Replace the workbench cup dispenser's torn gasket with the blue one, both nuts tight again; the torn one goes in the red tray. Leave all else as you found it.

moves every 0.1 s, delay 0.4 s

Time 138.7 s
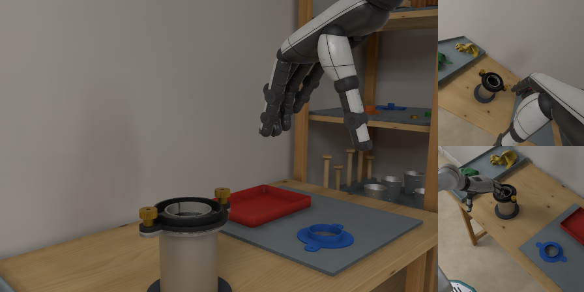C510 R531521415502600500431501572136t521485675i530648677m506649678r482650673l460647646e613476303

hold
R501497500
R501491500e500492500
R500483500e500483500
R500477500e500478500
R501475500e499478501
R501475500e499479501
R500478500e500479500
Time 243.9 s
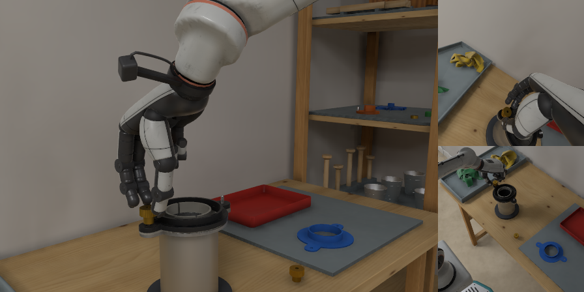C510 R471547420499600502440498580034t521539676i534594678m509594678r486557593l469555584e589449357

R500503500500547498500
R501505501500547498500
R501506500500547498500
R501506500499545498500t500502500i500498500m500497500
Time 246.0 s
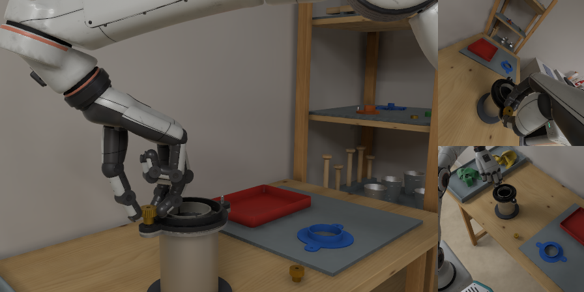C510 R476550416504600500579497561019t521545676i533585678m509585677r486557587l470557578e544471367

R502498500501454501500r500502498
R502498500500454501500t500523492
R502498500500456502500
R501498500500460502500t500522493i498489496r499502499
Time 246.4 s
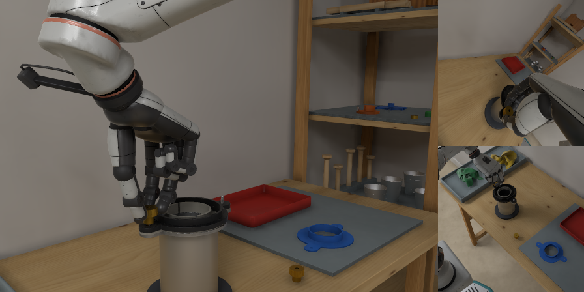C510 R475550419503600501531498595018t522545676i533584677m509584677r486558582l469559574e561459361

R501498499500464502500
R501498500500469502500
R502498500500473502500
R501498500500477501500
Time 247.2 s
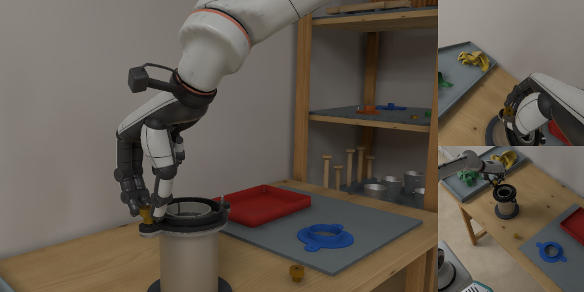C510 R470550420500600503425498566018t521546676i534584677m509585677r485561579l469559572e589449358

R501499500500483501500
R501499500499483501500
R501498500499481501500
R501498500499479501500
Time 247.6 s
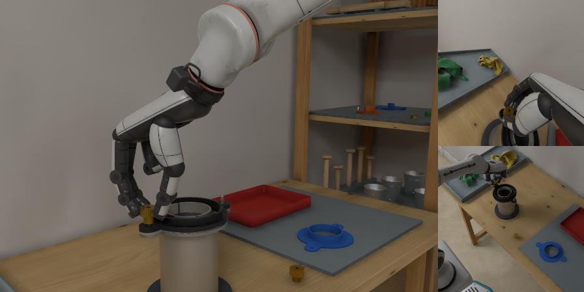C510 R469550420499600502409498542018t521546676i534584677m509585677r485561579l469559572e590449359

R500498500499477500500
R500498500499474500500
R500499500499469501500
R501499500499465501500
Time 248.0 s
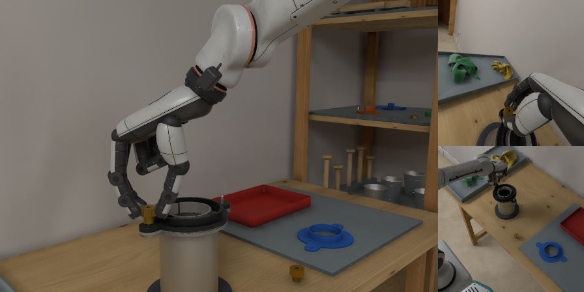C510 R468550419498600502401498517018t521546676i534584677m509585677r485561579l469559572e588450361

R501498500499461500500
R500499500499456499500
R501499500499454499500
R501499500499454499500
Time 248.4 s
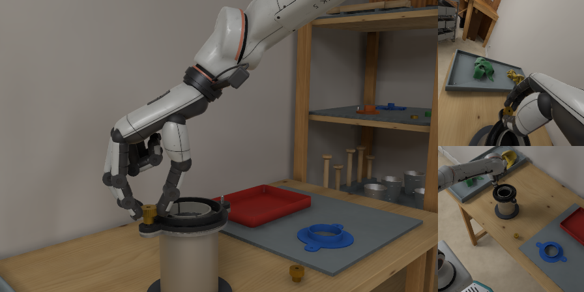C510 R467550417497600501403498477018t521545676i534584677m509584677r485561579l469559572e582452367

R500499500499455499500
R500499500499462498500
R501499500499470497500t500519494i498491497m499492497
R501499500499482497500t500508498i499496499m500497499
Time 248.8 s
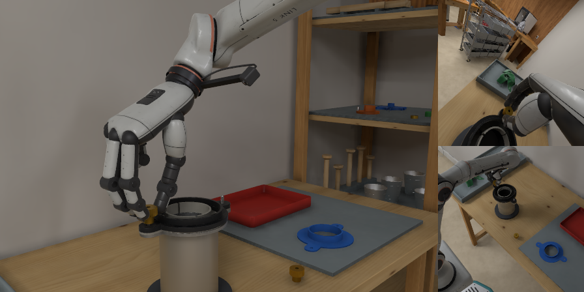C510 R467550414496600500435498424018t521545676i534584677m509584677r485561579l469559572e569460380

R502498500t500499500i500500499m501500500
R502496499500508498500i500501500m500501500
R502494499500520499500t499499500i500501500m500502500
R503493500500531500500t500499499i500502500m500502499
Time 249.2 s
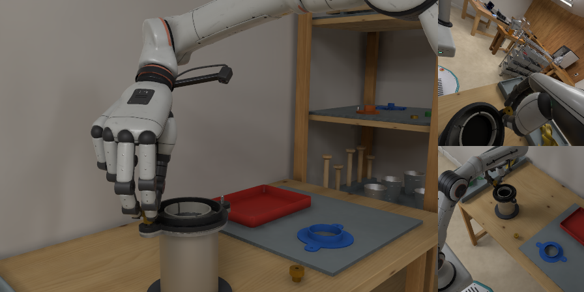C510 R468550412496600498487497401018t521545676i534584677m509584677r485561579l469559572e555472389

R503494501500540500500t500497500i500505500m500505500r500500501l500500501
R503496500501545500500t500495500i500506500m500507500r500500504l500500504
R503498500501547501500t500497501i500505501r500496508l501497507
R504499499501547502500r500498505l501498505
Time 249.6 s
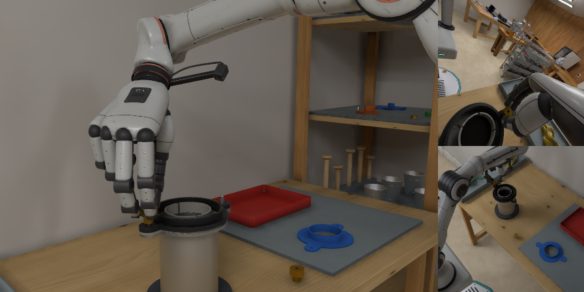C510 R468549412498600497480497402023t521542677i534586678m509586678r485561580l469559572e556471389

R504499499502544501500t500501500i500502500r501496506l502497505
R503499499502540501500r501498505l501498504
R502499499502535502500l501498504
R502499499502530501500r500500503l500500503
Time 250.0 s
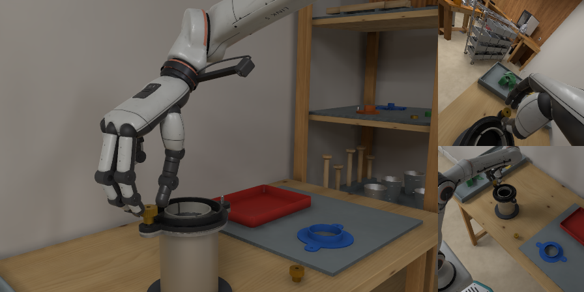C510 R466548415499600498425498433034t521538676i534592678m509593677r485560584l469558577e571458379

R502499499502526500500r499501502
R502499499502524500500r499501502
R501499499502521501500
R501498499502519500500
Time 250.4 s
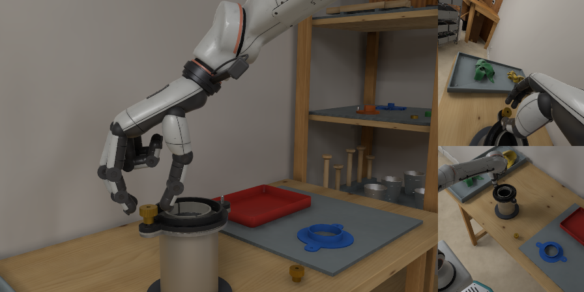C510 R467548418498600499401498488034t521539677i534594678m509594677r487556591l470555583e584451366

R501499500501518500500
R501499500501518500500
R501500499501518500500
R501499499501518500500
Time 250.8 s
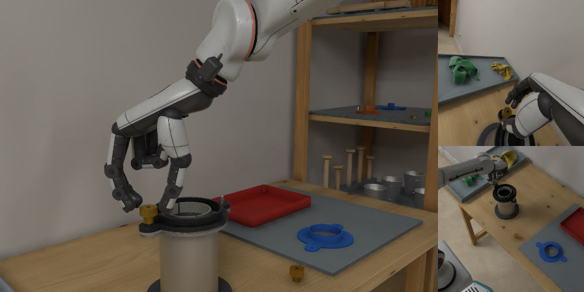C510 R468548419498600501403498524034t521539677i534594678m509594677r486557594l470555585e590449360

R501499500501519499500
R500499500501521499500
R500499500501524499500
R500499500502530499500
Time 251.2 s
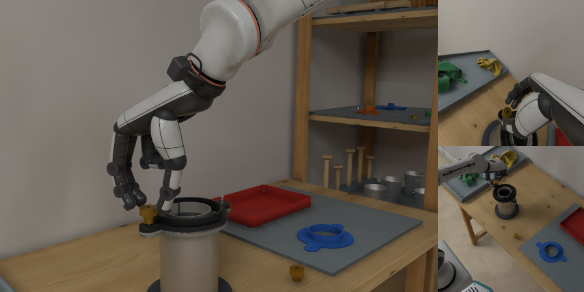C510 R469548420498600501413498549034t521539677i534594678m509594677r486557594l470555585e591449358

R500498500502537499500
R500499500501541499500
R500500501501544499500
R500501501501545499500
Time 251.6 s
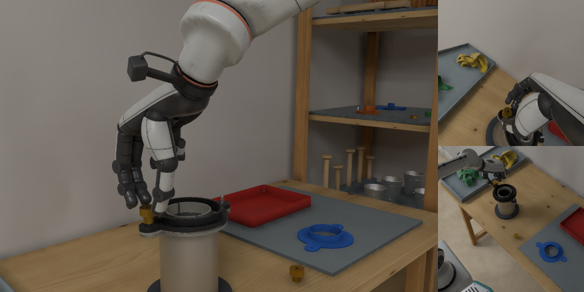C510 R471548420499600501433499574034t521539677i534594678m509594677r486557594l470555585e589449357

R500502500501547498500
R501504500500547498500
R500506500500548498500
R501506501500546498500t500502500i500499500m500499500
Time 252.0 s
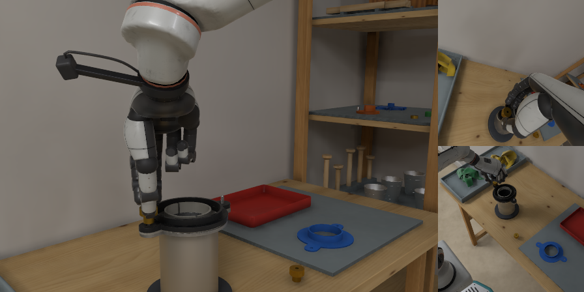C510 R473547420500600502486498599034t521539677i534594678m509594677r486557594l470555585e576452358

R501505501499538499500t500505500i500496500m500496500
R501503501499529499500
R502501500500518499500t500504500i500496500m500496500
Rt500504500i500496500m500496500
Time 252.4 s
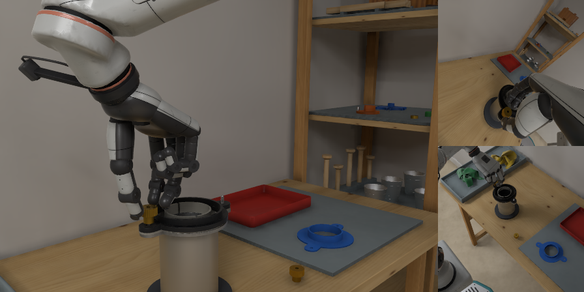C510 R476549418501600501554498584034t521539677i534594678m509594677r486557594l470555585e554463362

R502500501t500504500i500496500m500496500
Rt500499500i500496500m500496500
Ri500495500m500499500
Rt500502499i499500500
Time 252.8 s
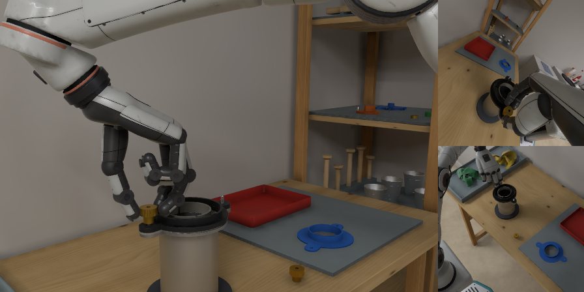C510 R476550415502600500585498552025t521544677i534590678m509589677r486557594l470555585e542473368

R501500500500499500500t501512497i499498499m500497499r500500498l500500499
R501499499500490500500t502519495i499495498m499493497r500500496l501500496
R502498500500478500500t502519495i499493498m499492497r500500496l501501496
R503498500500467501500t502520494i498491497m499491496r500500496l501501496
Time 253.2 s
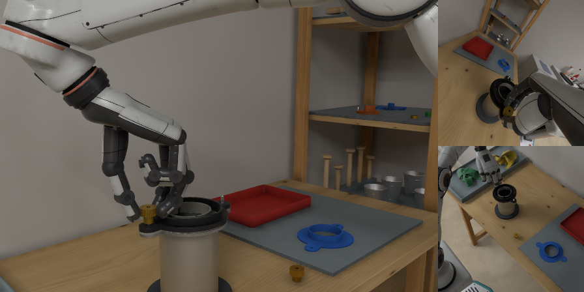C510 R476550416503600500586497552022t521543677i534585678m509586678r486557594l470555585e542474368

R503498500500460501500t502522493i498490497m500491496r500500496l501501496
R503498500501456501500t502525492i498489496m500490496r500501496
R503498500501454501500r500501496l500501497
R503497500500454501500r500501496l500501497
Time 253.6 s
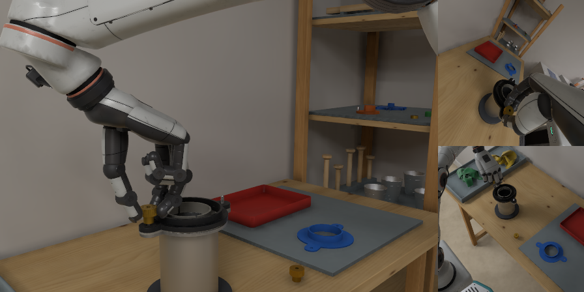C510 R476550417503600500572497569018t521546676i534585678m508585677r486557590l470556581e545470366

R503497500500453501500r500501496l500501497
R503498500501453501500
R503498500501457502500t501525492r500502498l500501498
R502498500500461502500
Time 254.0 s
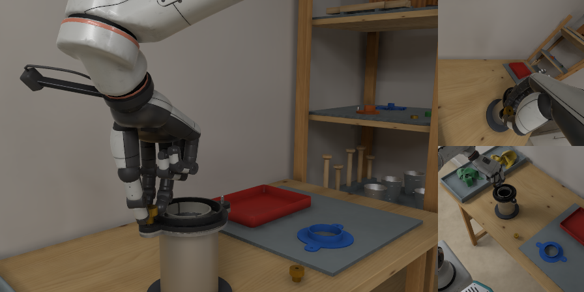C510 R474550419503600502515498599018t522546676i533585677m509584677r486558584l470557576e563458360

R502498500499466502500
R502498501499471502500r499502498l500501499
R502498501500476502500
R502498501500479502500
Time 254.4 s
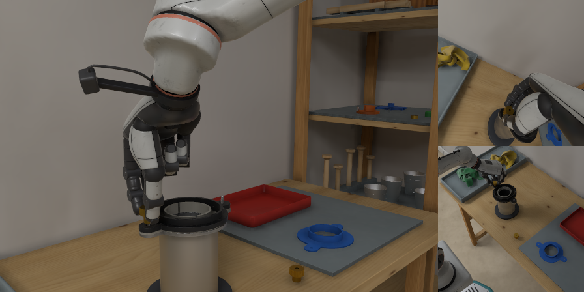C510 R472550420502600503451498587017t521546676i533585678m509585677r486559581l469559573e582451358

R501498501500481501500
R501498501499483501500
R501498501499483501500
R502498501499483501500
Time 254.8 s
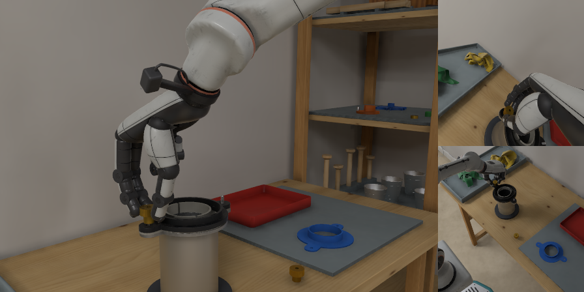C510 R470550420500600503419498559017t521547676i533585678m509585677r486561579l469560572e590449358

R501498501499483501500
R501498501499482501500
R501498501499480501500
R501498500499478501500
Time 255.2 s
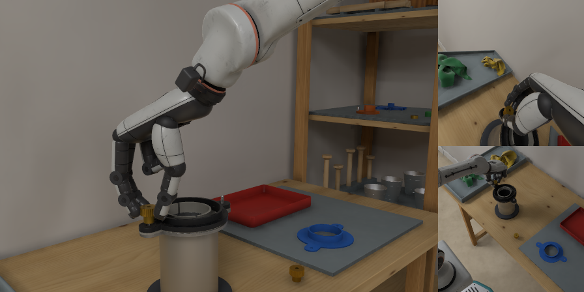C510 R469550419499600503407498536017t521547676i533585678m509585678r486561579l469560572e590449359

R501499500499475501500
R500498501499470501500
R500498501499466500500
R500499500499461500500
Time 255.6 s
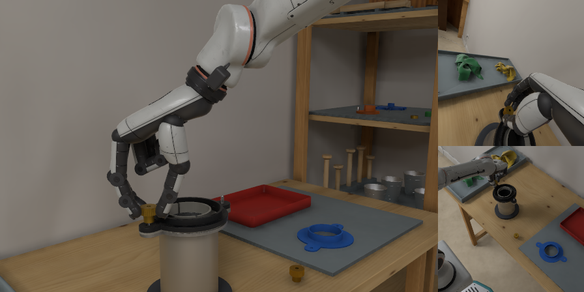C510 R468550418498600502400498508017t521547676i533585678m509585678r486561579l468560572e588450361

R501499500498457500500
R500499501498455500500
R500499500498456499500
R500499499498462499500
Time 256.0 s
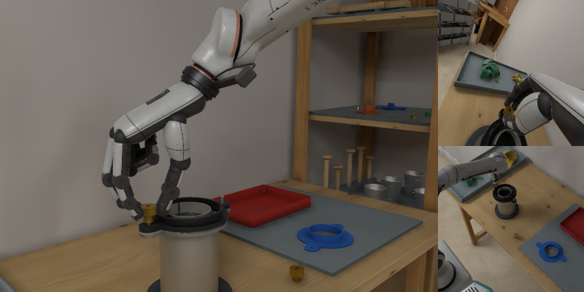C510 R467550416497600502407498463017t521547676i533585678m509585678r486561579l468560572e581452369

R500499499498470499500
R500496499498484499500
R500494500499495498500
R501490500
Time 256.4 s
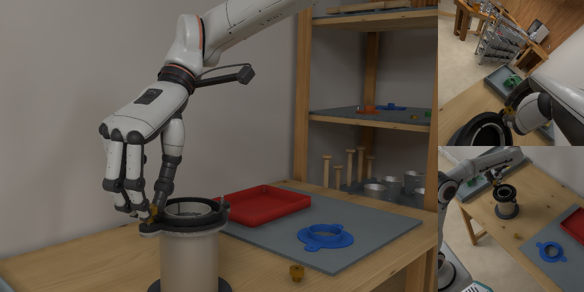C510 R467550414496600500449498414017t521547676i533585678m509585678r486561579l468560572e567461382

R501490500t501520493i499491497
R501492500t501516495i499493498m500492496
hold
hold
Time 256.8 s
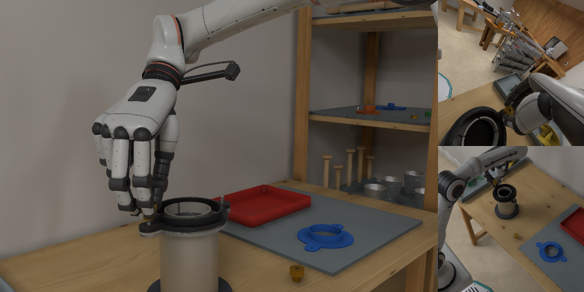C510 R468549413498600498468498405017t521547676i533585678m509585678r486561579l468560572e559468387

Rt501519494i498492497m499491496
R502497500t501522493i498490497m499489495
R504487501t502523493i498489497m499488495
R508478504500501501500
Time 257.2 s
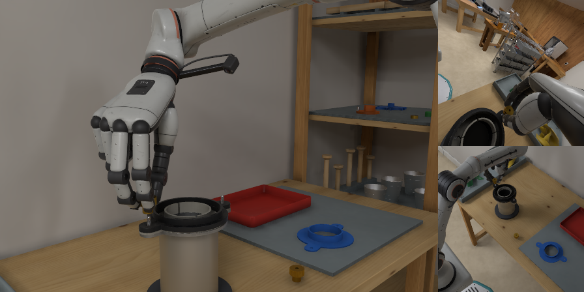C510 R468546413498600498468497405018t521546676i534585678m509586677r486561579l468560572e559468387

R520474513500503501500i498489496
R531477522500505500500
R538484528500507500500
R540492530499507499500
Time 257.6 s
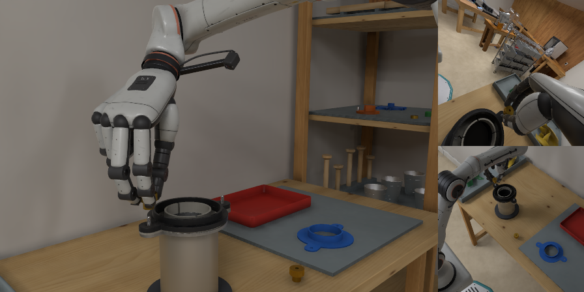C510 R468543413498600498468497405017t520547676i534585678m508585677r486561579l468560572e559467387

R542499532499507499500
R541504532500508499500
R541508531500509499500
R540511531500509499500
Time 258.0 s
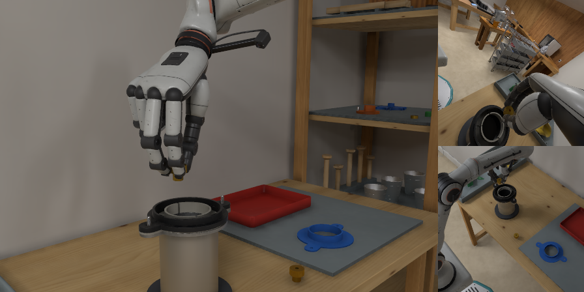C510 R481535423497600498460497408017t520547676i534585678m508585677r486561579l468560572e567463386

R540516530500509499500
R538521528501509499500
R536527525501510499500
R531532521501511499500
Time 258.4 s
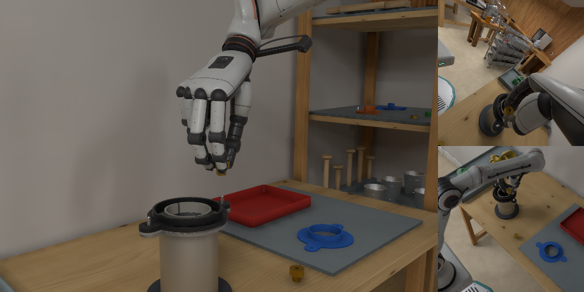C510 R498537437496600498449496414017t520547676i534585678m508585677r486561579l468560572e576460388

R525538517501511499500
R519542512501510499500
R513546509501510499500
R509547506501509500500
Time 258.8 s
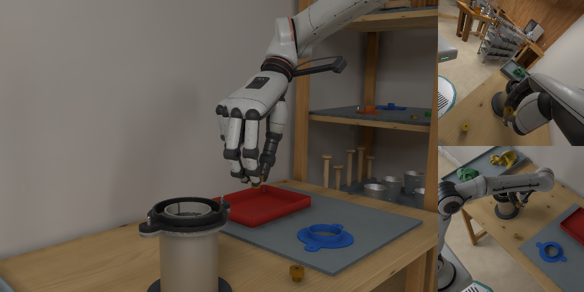C510 R513548450496600498437496423017t520547676i534585678m508585677r486561579l468560572e582460392

R505547502501508500500
R502543499501507500500
R499537498501506501500
R498530498502505501500
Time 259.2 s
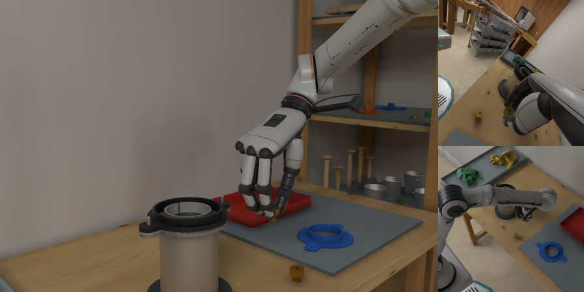C510 R520567456498600498425497434017t520547676i534585678m508585677r486561579l468560572e584462396

R498522497
R498514497501502500500t502518495i499492498m500491497
R499506498t500506499i500497499m500497499
R500500498501500501500t500499500i500501500m500501500
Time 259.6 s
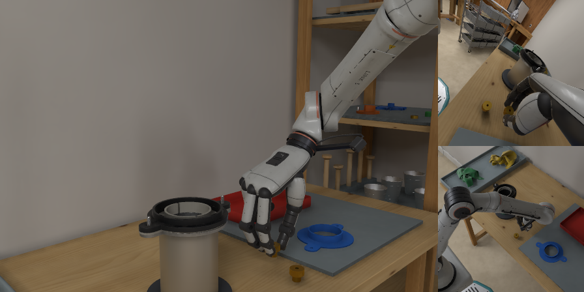C510 R521585457497600498419497442017t520547676i534585678m508585677r486561579l468560572e584465401

Rt500499500
Rt500499500i499502500m500502500
Rt500498500i500502500m500502500
Rt500495500i500506500m500506500r500499502l500499502
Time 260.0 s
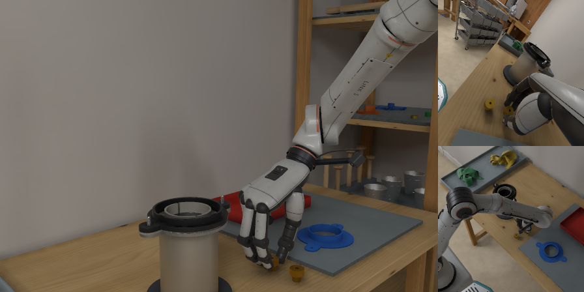C510 R520590457498600499417497444019t520545677i534585678m508586678r486561579l468560572e583467403

Rt501492500i500509500m500508500l501496504
Rt501494500i500507500r500497508l501498504
Rr500498505l501498507
Rm501501500r500496506l501499506
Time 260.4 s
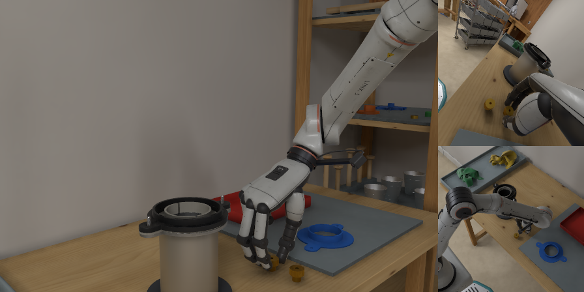C510 R520590456497600499418497444024t520543677i534588678m508589678r486561579l468560572e583466402

Rr500498505l501500503
Rl501500502
Rr500500503l500500503
Rr500501502
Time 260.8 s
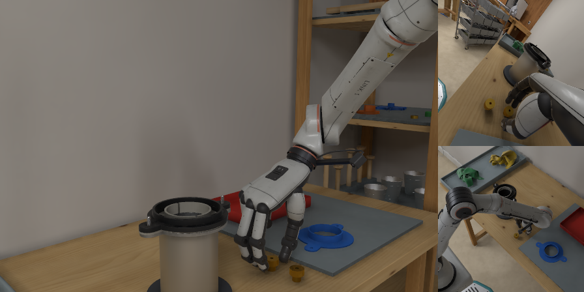C510 R520590456497600499418497443039t521536677i534596678m508596678r486558586l469556579e583466402

R501493499r500501502l501500502
R501483500500501500500r500501502
R502469502500502500500t501495500i500505500m500506500
R503458503500503500500t501493500i500508500m500508500
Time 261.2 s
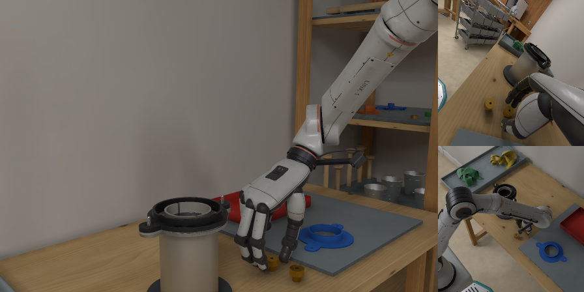C510 R520590456497600499418497443039t521536677i534596678m509596678r486556592l469556583e583466402

R503452503500505500500t500496500i500504500m500504500
R501449502500506499500t500494500i500506500m500506500
R498450499500506499500t500496500i500503500m500503500
R495448495499506499500t500492500i500508500m500508500
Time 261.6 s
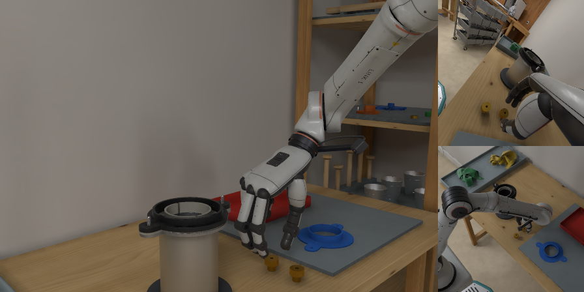C510 R521581457497600500416497445045t521533677i534599678m509600678r486557594l470556585e584464399

R490452489499507499500t500497500i500503500m500503500
R482455485500508499500t500493500i500507500m500507500
R473465480500507500500t500497500i500503500m500503500
R465477476500507500500t500492500i500507500m500507500
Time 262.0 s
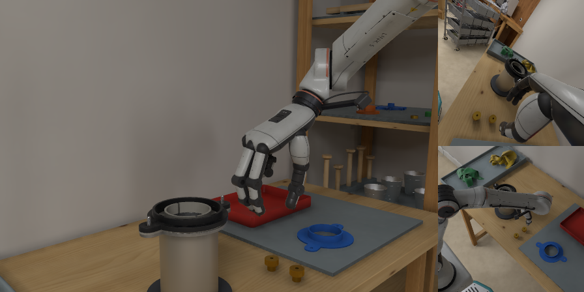C510 R521560458497600501412498453058t521527677i534606678m509606678r486557594l470556585e588458389

R461488472500507500500t500497500i500503500m500502500
R460495470500507500500t500493500i500507500m500507500
R460501469500507501500t500497500i500503500m500503500
R460504470501506501500t500492500i500507500m500508500
